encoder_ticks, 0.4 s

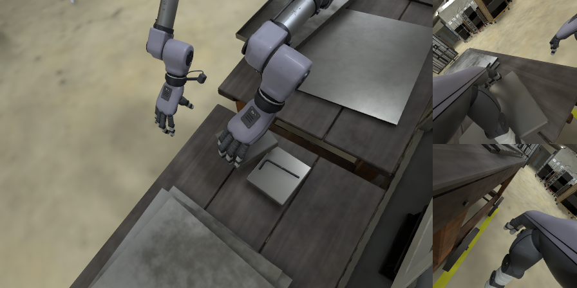R joints 42 -4 7 164 13 -164, 597 -108 647, 0 0 -100, 100 0 0, 96, tips 15 -12 123, 26 105 124, 5 106 125, -16 106 122, -40 102 103. L joints 22 -7 71 9 -59 -25, 595 171 779, 0 0 -100, -92 40 0, 96, tips 16 16 120, 27 -114 118, 5 -114 119, -17 -114 117, -41 -107 99. Torso joints 489. Base. Camera 829 388 1390, -26 -40 -88, -59 79 -18
2526,2008,2132,3913,2194,182,96,15,-12,123,26,105,124,5,106,125,-16,106,122,-40,102,103,2293,1970,2860,2146,1377,1762,96,16,16,120,27,-114,118,5,-114,119,-17,-114,117,-41,-107,99,489,0,0,2048

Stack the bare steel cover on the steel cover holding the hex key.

2522,2007,2140,3916,2198,179,96,15,-12,123,26,105,124,5,106,125,-16,106,122,-40,102,103,2299,2019,2849,2133,1408,1863,96,16,-10,125,26,-97,124,5,-108,120,-17,-107,120,-41,-107,99,489,0,0,2048
